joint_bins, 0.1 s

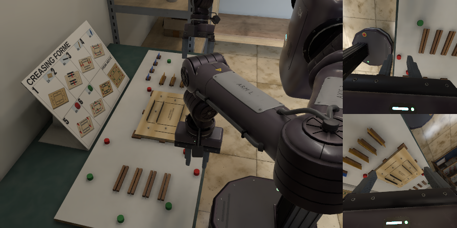R joints 87 70 -87 119 -70 17 86, 409 -181 175, -2 45 -89, -82 50 28, 110. L joints 116 73 -123 134 -79 0 59, 334 277 137, 0 0 -100, 100 0 0, 32. Torso joints 778. Base. Camera 295 738 733, 16 -72 -68, -98 -22 0

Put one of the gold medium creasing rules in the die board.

133 119 117 126 128 124 117 255 125 127 125 127 132 124 127 75 133 128 128 128
